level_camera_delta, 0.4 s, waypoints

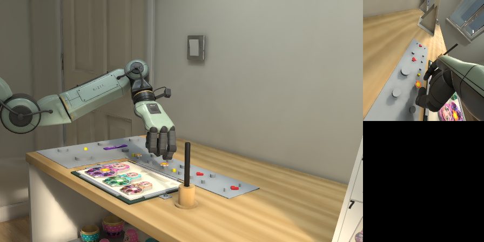R -52 308 1094, 0 100 -1, 49 0 -87, 13, tips 22 34 129, 24 79 130, 8 52 90, -13 49 79. Camera 1140, 0 18 98, 100 -3 0

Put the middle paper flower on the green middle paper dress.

R508510503500502500501t500500500i500500500m500500500r500500499
